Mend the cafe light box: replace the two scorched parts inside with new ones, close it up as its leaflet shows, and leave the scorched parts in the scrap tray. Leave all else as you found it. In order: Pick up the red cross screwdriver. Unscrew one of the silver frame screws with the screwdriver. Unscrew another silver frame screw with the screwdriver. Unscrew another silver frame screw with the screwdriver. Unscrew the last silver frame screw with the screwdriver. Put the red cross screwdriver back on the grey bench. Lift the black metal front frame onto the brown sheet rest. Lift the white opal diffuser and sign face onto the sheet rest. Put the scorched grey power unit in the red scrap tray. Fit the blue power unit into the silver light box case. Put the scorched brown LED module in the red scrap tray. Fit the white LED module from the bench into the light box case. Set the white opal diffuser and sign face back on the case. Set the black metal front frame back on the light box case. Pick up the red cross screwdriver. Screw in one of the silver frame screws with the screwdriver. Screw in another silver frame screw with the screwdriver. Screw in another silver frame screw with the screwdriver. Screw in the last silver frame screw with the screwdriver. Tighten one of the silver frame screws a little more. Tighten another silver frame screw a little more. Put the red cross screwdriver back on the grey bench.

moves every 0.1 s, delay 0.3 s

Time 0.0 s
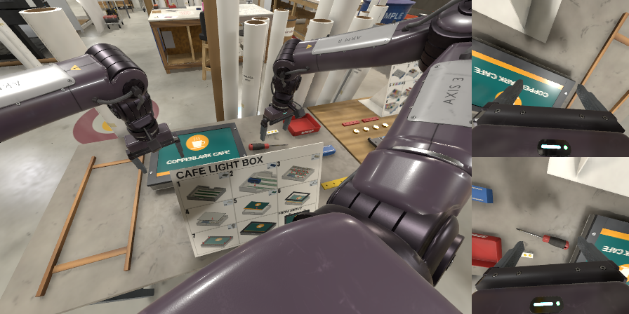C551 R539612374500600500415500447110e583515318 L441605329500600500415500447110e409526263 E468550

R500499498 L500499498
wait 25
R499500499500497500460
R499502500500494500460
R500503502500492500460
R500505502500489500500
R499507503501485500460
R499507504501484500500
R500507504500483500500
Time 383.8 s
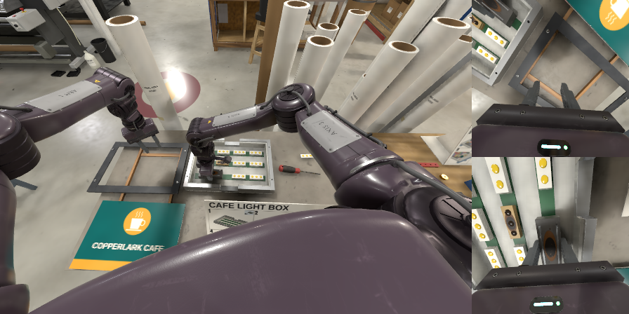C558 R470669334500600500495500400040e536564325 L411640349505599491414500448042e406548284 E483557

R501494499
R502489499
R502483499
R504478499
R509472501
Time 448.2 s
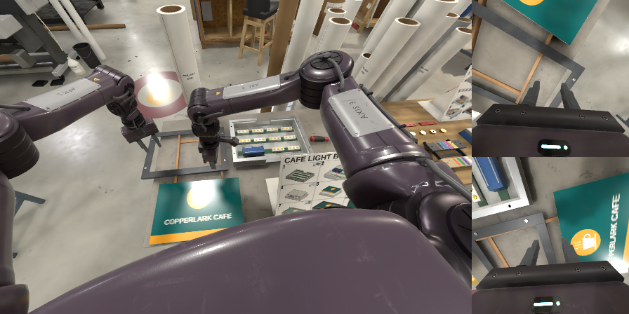C558 R477645335500600499496499400045e547549324 L412639349505599491414500448042e406547282 E483557

B453532431
B453532430
L499502501 B455531433
B459528439
B465523448
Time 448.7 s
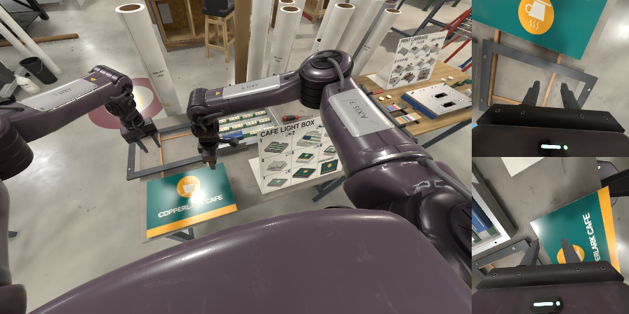C558 R477644336499600500496500400045e547549325 L411638349505599491414500448042e406547284 E483557

B473517461
B483510477
B494504491
hold
hold
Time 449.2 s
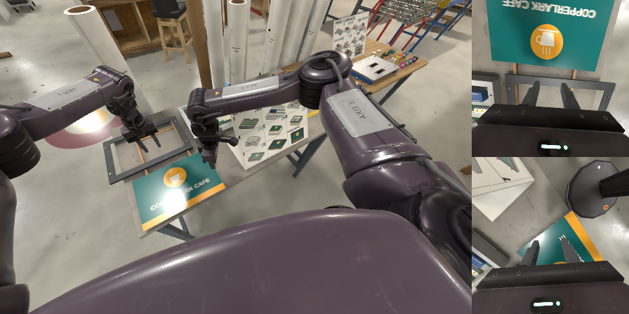C558 R476644337500600500496500400045e546549329 L411639350505599491414500448042e407548286 E483557

L502499499
hold
hold
hold
hold
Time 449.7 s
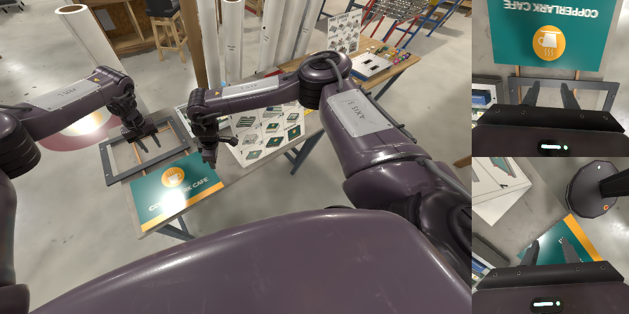C558 R477645335500600499496499400045e546549327 L412639349505599491414500448042e406547282 E483557

hold
hold
R501499498500498500500
R500499495500497500500e495495499
R498500493501494500500 L502499497e506498503
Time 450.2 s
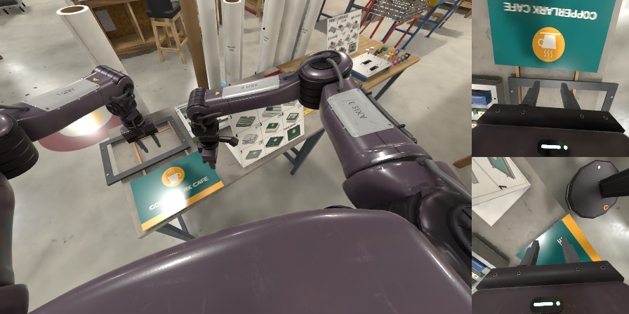C558 R477645336500600500496500400045e546549328 L411639349505599491414500448042e406547284 E483557

R497499493501492500500e491493499 L502500497
R496499492501489500500 L502500499
R495502491501487500500 L502504499
R495503488500485499500 L501505498
R494501487501483499500 L501503499
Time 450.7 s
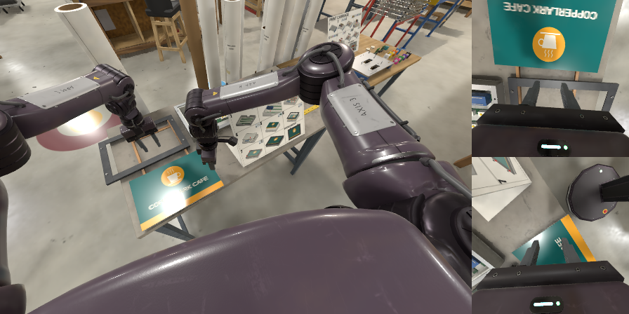C558 R475645334500600500506500400045e543546328 L412639349505599491414500448042e407546284 E483557

R494501486501482500500 L501503498
R493501486501482500500 L502503498
R493501487501483500500e487495497 L502503499
R494501487501483500500 L501504499
R494502487501482499500 L501504498
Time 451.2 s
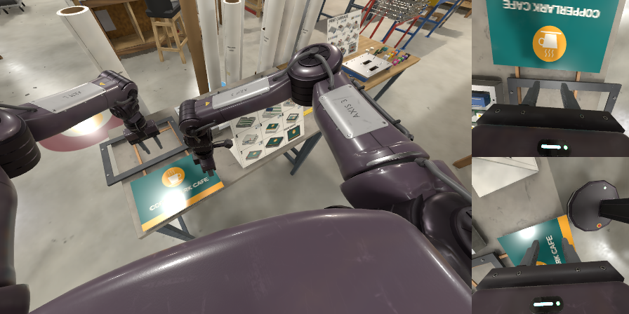C558 R472647327500600502537501407045e538546327 L412642350505599491414500448042e407548285 E483557

R494502487501483499500 L502503498
R495502487501483500500 L502503499
R495501487501482500500 L502503499
R494501487501483500500e491503497 L502503498
R494501487501483500500 L502504498
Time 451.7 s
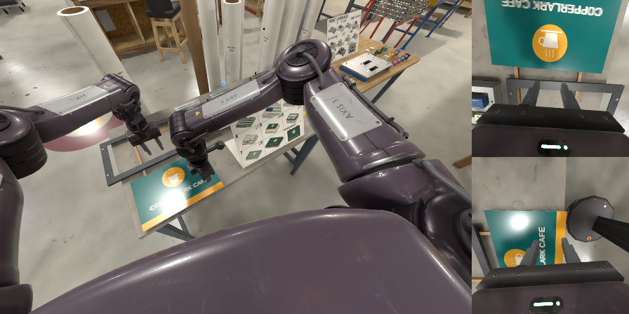C558 R468648320501600504568503427045e532544325 L412645350505599491414500448042e409549285 E483557

R494502487501483499500 L501503498
R493502487501483499500 L502502499
R493502486501482500500 L502504498
R494502487501482500500 L502504498
R494502487501483500500 L502503499
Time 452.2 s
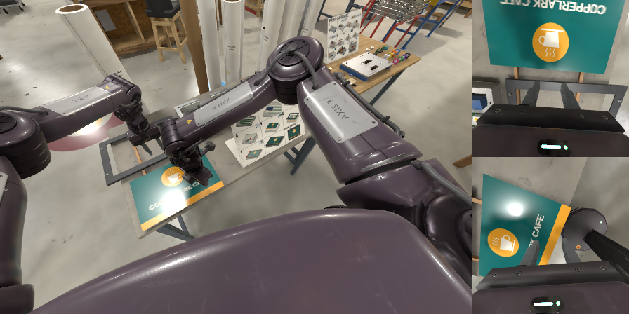C558 R464648314500600506587503450045e526542323 L412646350505599491415500448042e409550286 E483557

R494501487501483500500 L503503499
R494501488501483499500 L502503498
R494502488501482499500 L502503498
R493501487501482500500 L502503499
R493501486501483500500e488495493 L502503499
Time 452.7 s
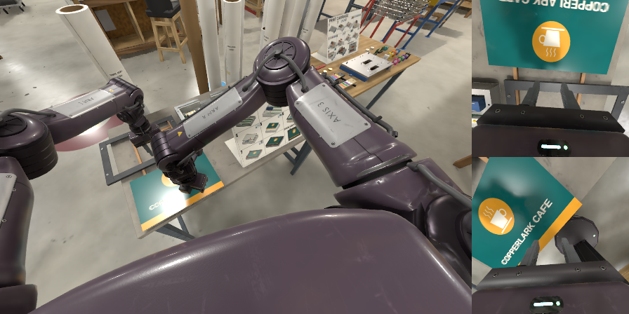C558 R460649307499600507598503482045e520541320 L413648351505599491414500448042e410552286 E483557

R494502486501483500500 L503503499
R494502487501483500500 L503503499
R493502487501483500500 L502503499
R494502487501483500500 L502503499
R495502488501484499500e493504496 L502503498
